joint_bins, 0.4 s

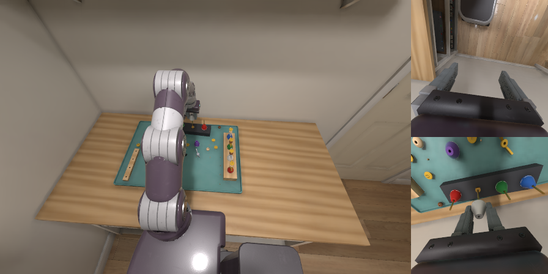R joints 89 48 10 77 -2 32 7, 67 -732 926, -2 -24 -97, 100 -8 0, 31. L joints -16 7 18 101 0 54 16, 404 88 1075, 0 0 -100, 0 100 0, 94. Torso joints 721. Base. Head -86 52. Camera -54 -78 1590, 4 -61 -79, -100 -7 0

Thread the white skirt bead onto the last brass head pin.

128 131 130 127 128 124 128 77 128 128 128 128 128 128 128 255 128 128 128 128 128 128
